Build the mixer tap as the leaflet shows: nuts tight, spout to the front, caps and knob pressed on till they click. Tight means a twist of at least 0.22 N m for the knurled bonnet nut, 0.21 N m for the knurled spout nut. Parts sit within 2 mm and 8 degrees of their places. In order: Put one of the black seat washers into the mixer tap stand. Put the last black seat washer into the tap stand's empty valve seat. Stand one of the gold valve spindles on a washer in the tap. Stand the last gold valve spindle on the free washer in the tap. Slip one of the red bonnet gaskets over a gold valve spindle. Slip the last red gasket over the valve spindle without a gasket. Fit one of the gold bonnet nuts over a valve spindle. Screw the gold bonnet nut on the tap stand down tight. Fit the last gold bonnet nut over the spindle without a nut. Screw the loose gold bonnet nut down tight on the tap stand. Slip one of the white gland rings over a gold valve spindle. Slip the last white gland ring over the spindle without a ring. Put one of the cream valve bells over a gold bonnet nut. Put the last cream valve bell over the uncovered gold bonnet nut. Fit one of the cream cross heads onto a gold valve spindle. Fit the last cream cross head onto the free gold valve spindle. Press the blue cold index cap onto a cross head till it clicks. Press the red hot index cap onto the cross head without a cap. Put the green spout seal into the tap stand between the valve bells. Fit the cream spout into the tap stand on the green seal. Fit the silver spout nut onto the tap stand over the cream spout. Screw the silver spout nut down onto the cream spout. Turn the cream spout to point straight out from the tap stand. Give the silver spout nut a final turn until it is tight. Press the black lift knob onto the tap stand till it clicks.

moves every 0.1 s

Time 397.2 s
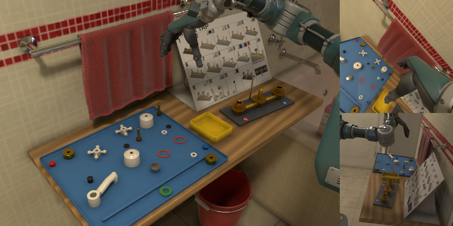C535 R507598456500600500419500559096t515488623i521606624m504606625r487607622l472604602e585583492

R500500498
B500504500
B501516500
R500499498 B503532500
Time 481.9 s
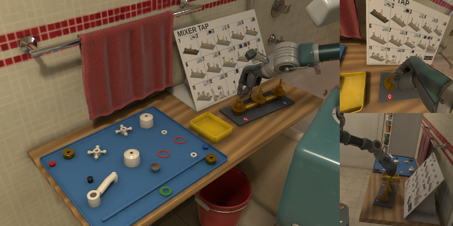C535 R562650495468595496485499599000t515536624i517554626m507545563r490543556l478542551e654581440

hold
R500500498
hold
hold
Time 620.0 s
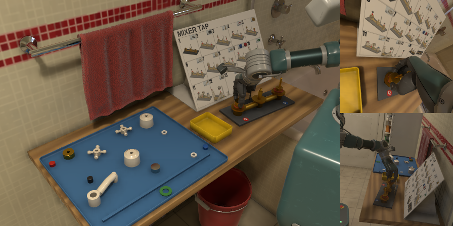C535 R561658494500600500507500600028t514525624i524567625m506568625r490543556l478542551e641591452

R500499499500521500500
R500499499500521500500e482495511
R500500499500520500500e482495511
R500500499500520500500
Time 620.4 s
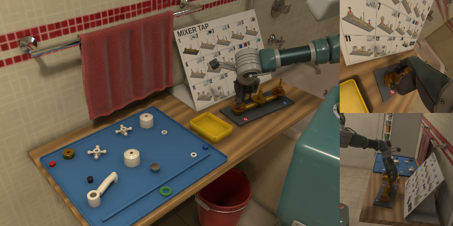C535 R561658494499600500535500594028t514525624i524567625m506568625r490543556l478542551e634589457

R500499499500520499500
R500499499500520499500
R501499499500520500500
R501499498500520500500
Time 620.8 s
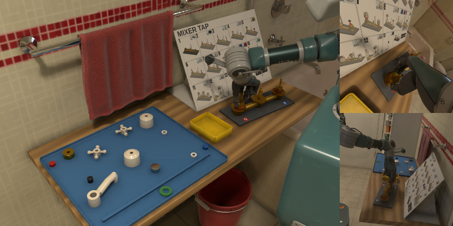C535 R561658494500600500560500580028t514525624i524567625m506568625r490543556l478542551e627590460

R501499498500520500500
R500499498500520500500
R500499498500520500500
R500499498500520500500
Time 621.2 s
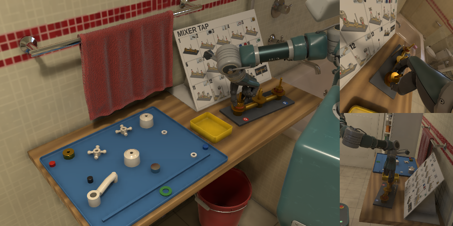C535 R561658494500600500580500560028t515525624i524568625m506568625r490543556l478542551e621590463

R500499498500520500500
R501499499500521500500
R501499498500521500500
R501499498500520500500
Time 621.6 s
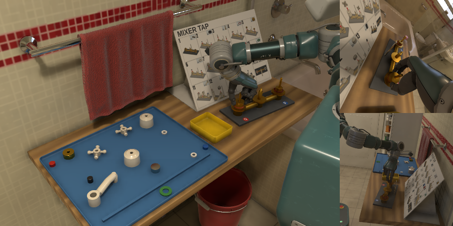C535 R561658494500600501594500535028t515525624i524568625m506568625r490543556l478542551e615591464

R500499498500520500500i499494499m501495499
R500499499500520500500
R500499499500520500500
R500499499500520500500e489488504
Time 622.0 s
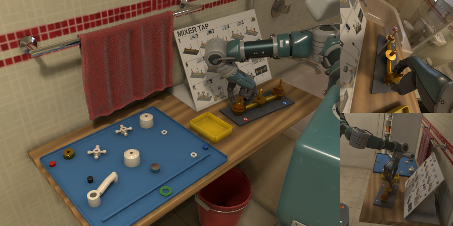C535 R561658494500600500600500507028t515525624i524567625m507568625r490543556l478542551e611592465

R500499498500519500500e489487503
R500499498500516500500
R501500498500512500500
R501500498500508500500
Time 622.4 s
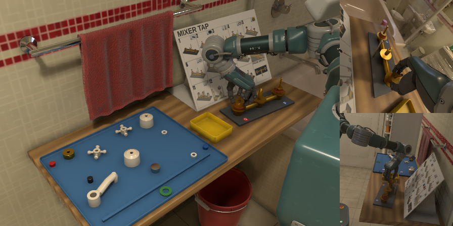C535 R561658494500600501599500486028t515525624i524567626m507568625r490543556l478542551e608589466

hold
hold
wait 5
R500499499500503501500
R500499499500507501500
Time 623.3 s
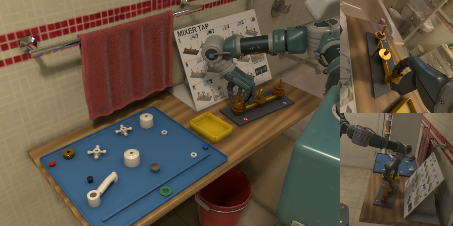C535 R561658494500600500599500483028t515525624i524567626m507568625r490543556l478542551e608589466

R500499498500512500500
R500499498500515500500
R500499498500518500500
R501499498500519500500
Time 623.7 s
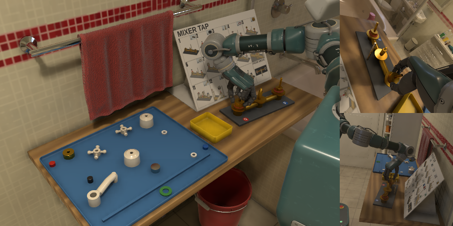C535 R561658494500600500594500467028t515525624i524567626m507568625r490543556l478542551e606589466

R501499498500520500500
R501499498500520500500
R501499497500521500500
R500499497500520500500
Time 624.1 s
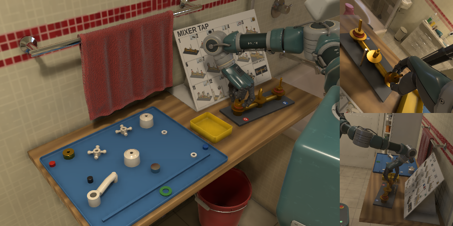C535 R562658494501600500579500439028t514525624i524567625m507568625r490543556l478542551e606590466

R500499497500519501500t503512498
R500499497500518501500
R500499497500514500500
R500499498500510500500
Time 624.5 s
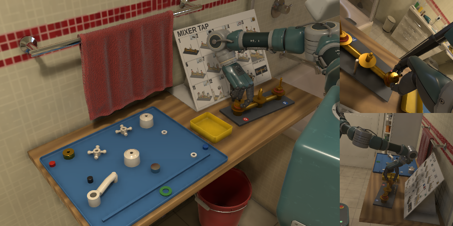C535 R561658494500600500562500422028t514524624i524567626m507566625r490543556l478542551e606591466

hold
R501499499
Rt505513497m499497499
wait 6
Rt506512497i498493498
hold
Rt507517496i498491497m500495498
Rt507519495i499490497m500494498
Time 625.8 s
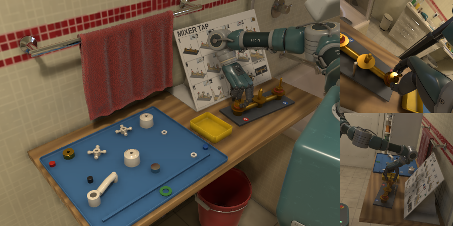C535 R561658494500600500559500420027t514525624i523567625m506566625r490543556l478542551e607591466

R501499498501502500500t507520495
R501499499501504500500
R501499499500506500500
R501499499500509500500i498490497
